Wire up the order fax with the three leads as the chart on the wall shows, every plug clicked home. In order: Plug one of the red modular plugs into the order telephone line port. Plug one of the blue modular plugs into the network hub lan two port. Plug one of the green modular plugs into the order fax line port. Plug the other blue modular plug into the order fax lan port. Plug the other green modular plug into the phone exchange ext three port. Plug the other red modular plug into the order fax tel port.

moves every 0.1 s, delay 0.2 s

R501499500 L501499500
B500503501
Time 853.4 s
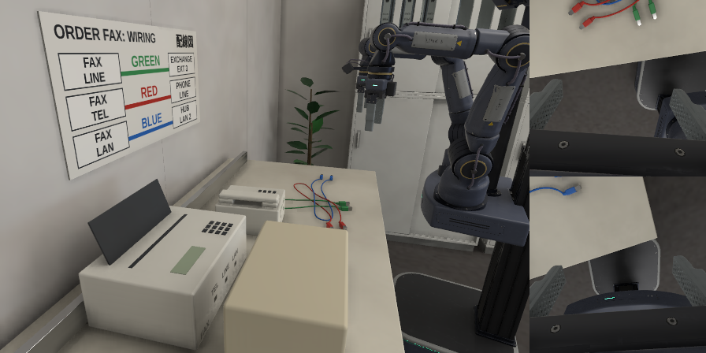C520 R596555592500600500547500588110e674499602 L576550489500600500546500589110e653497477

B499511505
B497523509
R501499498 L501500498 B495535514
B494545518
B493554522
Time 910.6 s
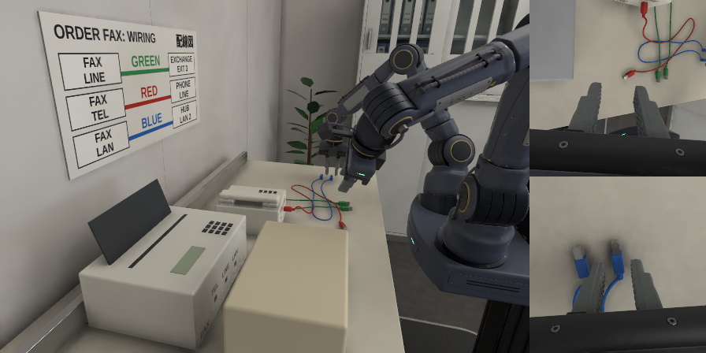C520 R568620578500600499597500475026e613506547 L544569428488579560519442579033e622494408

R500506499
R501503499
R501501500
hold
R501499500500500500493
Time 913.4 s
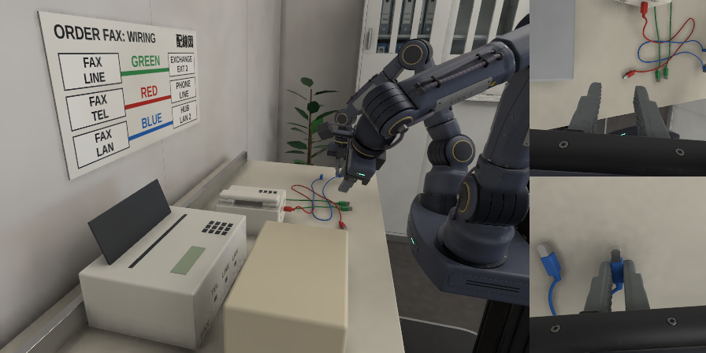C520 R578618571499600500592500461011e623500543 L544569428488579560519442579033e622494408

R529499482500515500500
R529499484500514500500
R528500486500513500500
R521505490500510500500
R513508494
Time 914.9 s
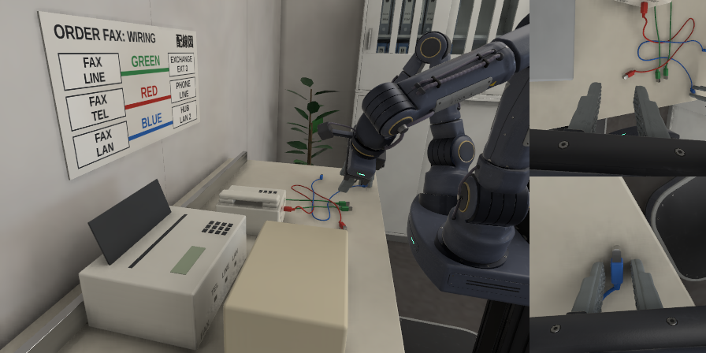C520 R597623560499600500574500433028e632497540 L544569428488579560519442579033e622494408

hold
R501497500
R501494500
R502488500
R501483499500499500500
R499480492500497500500
R494482484500494500500
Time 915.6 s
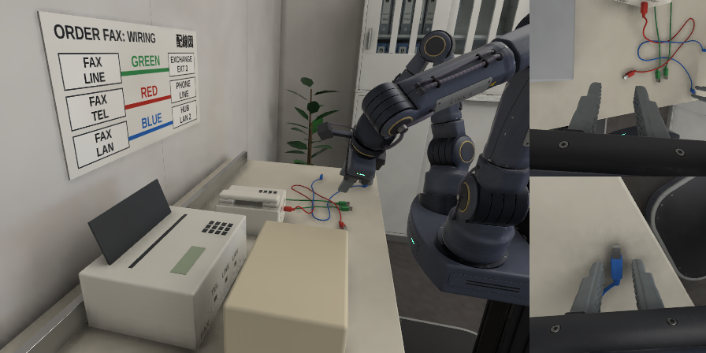C520 R598619560499600500574500433028e637495539 L544569428488579560519442579033e622494408

R488487471500490500500
R483492461500486499500
R481495454500483499500
R480496453500482500500
R481496453499482501500
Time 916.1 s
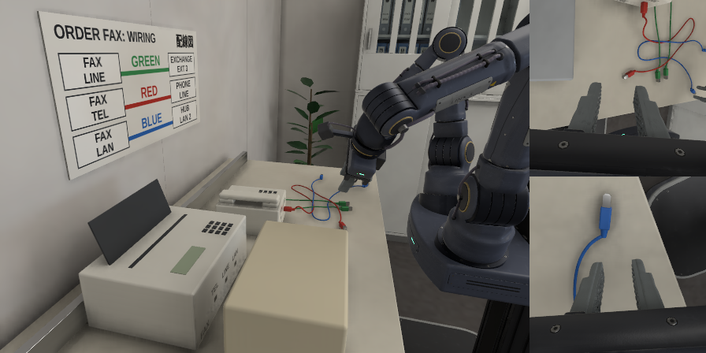C520 R591613545500600500586500449028e640494535 L544569428488579560519442579033e622494408

R482496455499483501500
R481497455499483500500
R480497455499483500500
R480496455499483500500
R481494455500483501500
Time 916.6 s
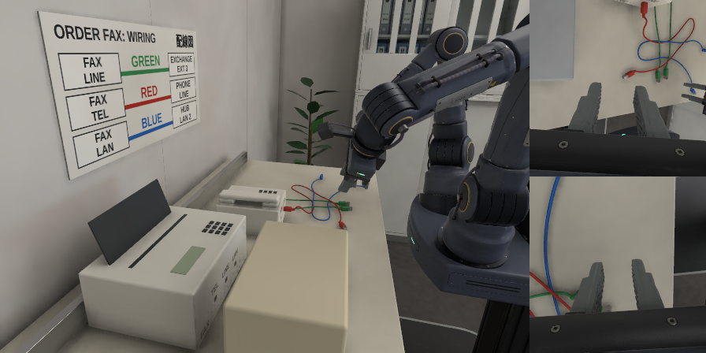C520 R581611521500600500597500477028e633495524 L544570428488579560519442579033e622494408

R481494454500483501500
R481495455499483500500
R480496455499482500500
R480497457499483500500
R482500463499488500500
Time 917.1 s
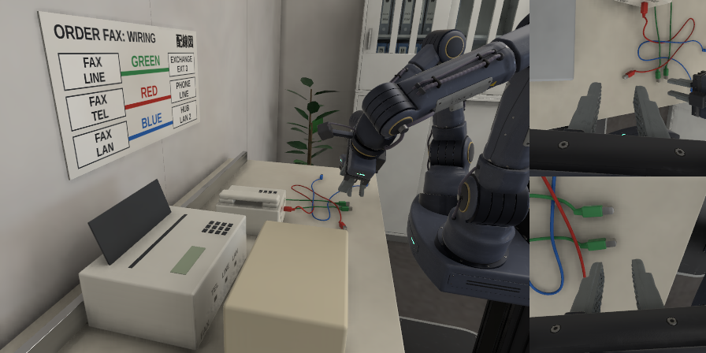C520 R570609498500600500600500508028e626497514 L544570428488579560519442579033e622494408

R485504469500493500500
R486508473500496501500
R488510477
R488509482
R490507485
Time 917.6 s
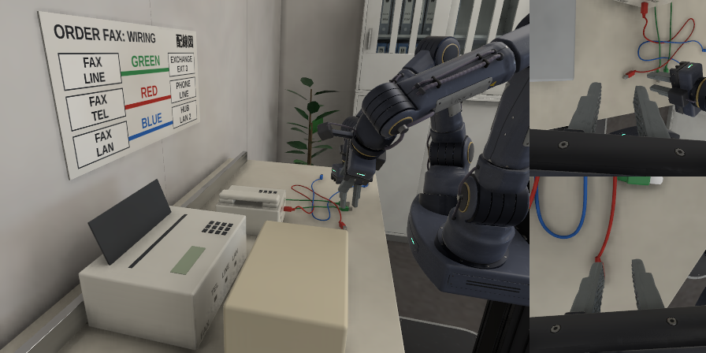C520 R562612482500600500598500521028e618502504 L544570428488579560519442579033e622494408

R493505489
R497503494
R499501498
hold
hold
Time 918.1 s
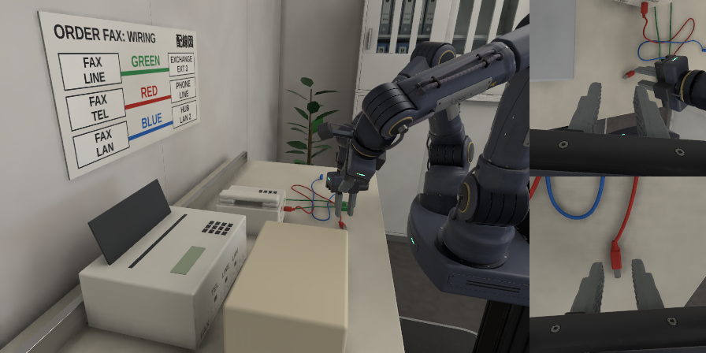C520 R558614477500600500598500521028e614505499 L544570428488579560519442579033e622494408

hold
hold
R501499501
R501499502
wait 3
R501501500
R501503500
R501507499
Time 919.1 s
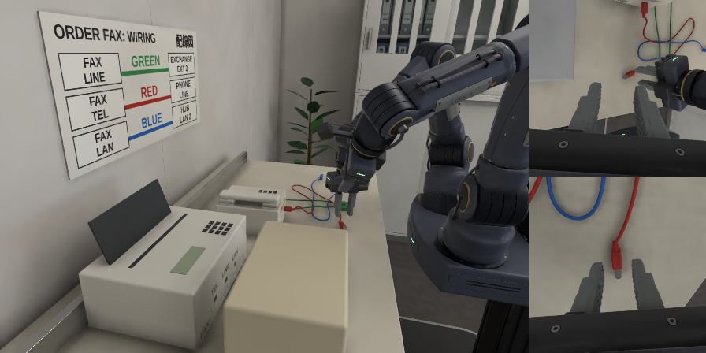C520 R558614477500600500598500521028e614505500 L544570428488579560519442579033e622494408

R501511498
R501513498
R501512499
R500510499
R500508500
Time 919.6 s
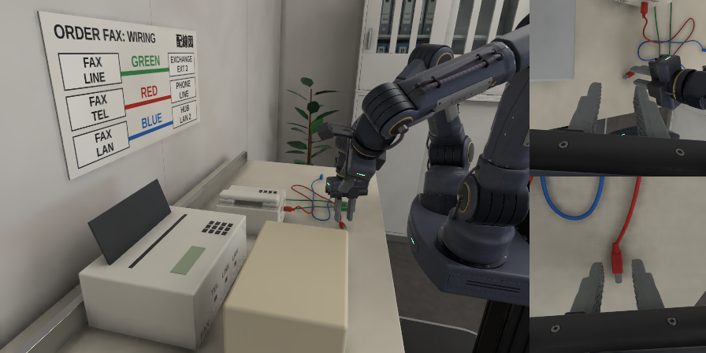C520 R558619476500600500598500521028e612507498 L544570428488579560519442579033e622494408

R501505500
R502503501
hold
R501500501
hold
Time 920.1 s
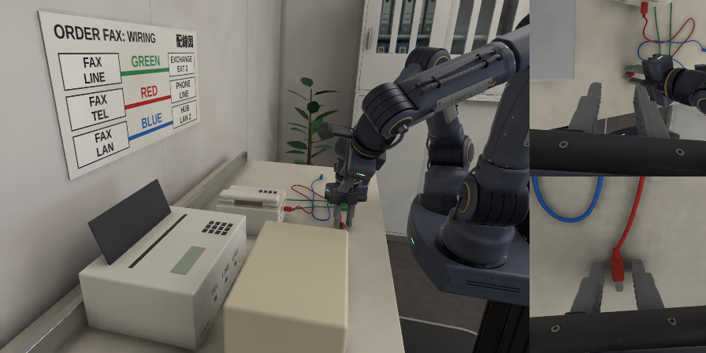C520 R558623476500600500598500521028e610509497 L544570428488579560519442579033e622494408

R501499501500501500493
hold
hold
R501500500500500500493
hold
R501499500500500500495
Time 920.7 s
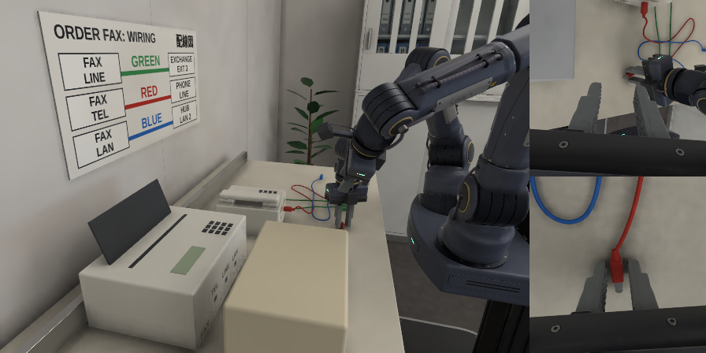C520 R558623476500600500598500520014e610509497 L544570428488579560519442579033e622494408

hold
R501499501499500500496
hold
R501500501500500500496
hold
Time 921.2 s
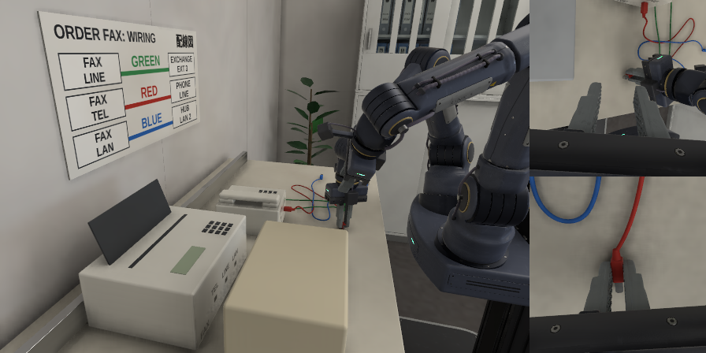C520 R558623476500600499598500520011e610509497 L544570428488579560519442579033e622494408

hold
hold
R501497501
R501494502
R501489503
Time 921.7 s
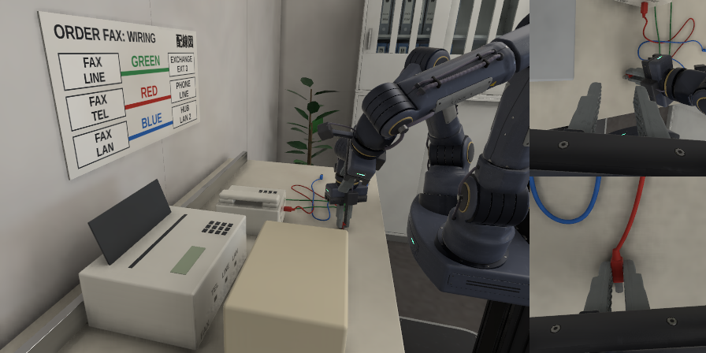C520 R558623476500600500598500520011e610509497 L544570428488579560519442579033e622494408

R503485505500499500500
R507482509500495500500
R510480514500490500500
R514479518500485500500
R517478521500482500500
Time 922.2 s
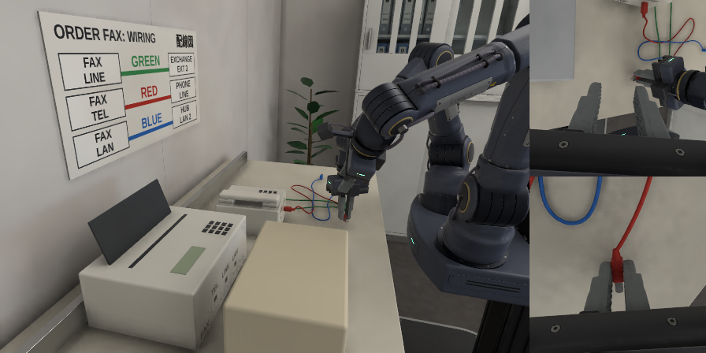C520 R560615480500600500596500527011e615504502 L544570428488579560519442579033e622494408

R518479522500481500500
R517481522500480500500
R516481521500480500500
R515480521500481500500
R515482523500481500500
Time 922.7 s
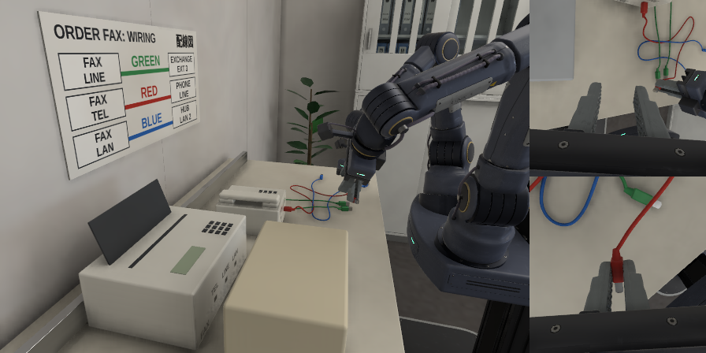C520 R568605490500600499582501558011e624497516 L544570428488579560519442579033e622494408

R515486526501481500500
R515489530501481500500
R515489532500481500500
R515489534500480500500
R514489533501481500500
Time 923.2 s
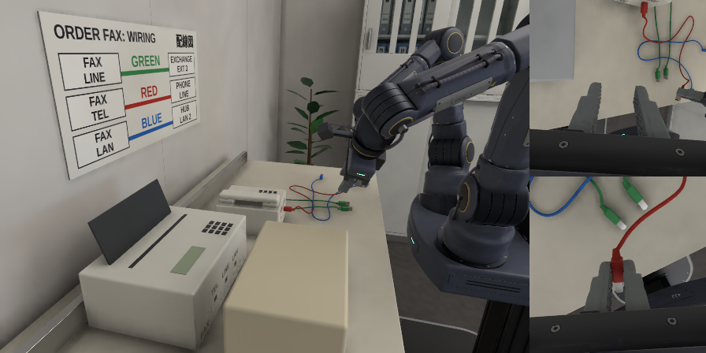C520 R576598504500600499558501582011e635495531 L544570428488579560519442579033e622494408

R514490533501481500500
R515490535500480500500
R515491535500481499500
R514490535501481500500
R512494536501481500500
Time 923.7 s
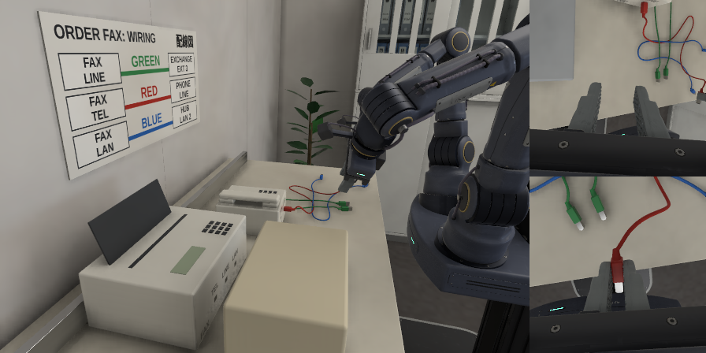C520 R583593521500600499526501597011e647495543 L544569428488579560519442579033e622494408

R509499537500481500500
R505504539500480500500
R503508540501480500500
R502510539501481500500
R502510538500481500500
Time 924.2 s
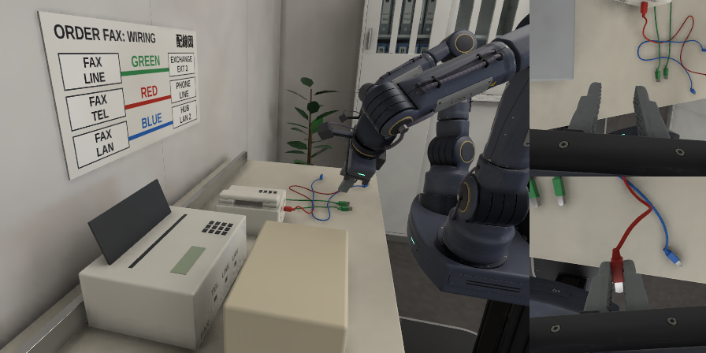C520 R586593541500600499491501600011e655496549 L544569428488579560519442579033e622494408

R502510538500480500500
R503511539501480500500
R503511539501480500500
R501511539500480501500
R499515537500481501500
